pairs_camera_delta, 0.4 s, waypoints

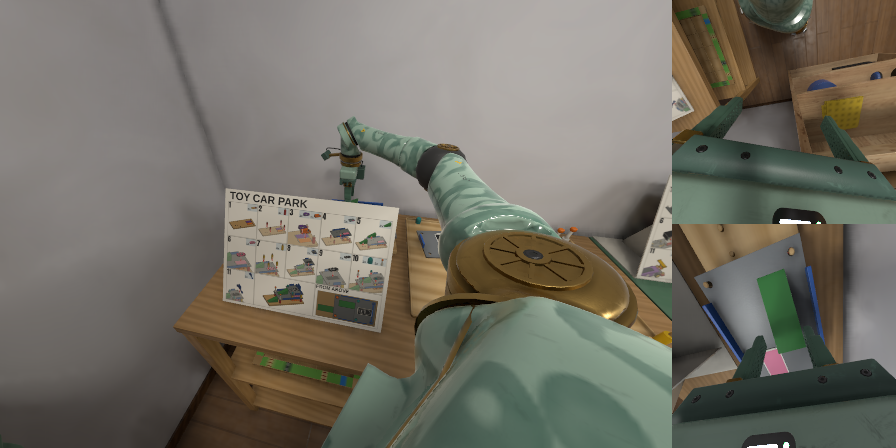R 45 -91 762, 0 78 62, 22 -61 76, 52. L -320 233 155, 1 78 62, -58 51 -63, 110. Base. Head -54 39. Camera 542, 0 -78 -62

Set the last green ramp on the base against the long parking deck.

R: position x=+32 y=+1 z=-31 rotation rx=-1.6 ry=+27.7 rz=+18.6 grip=+8 | L: position x=+0 y=+0 z=+0 | base forward=+0 left=+0 turn_left=+0.0
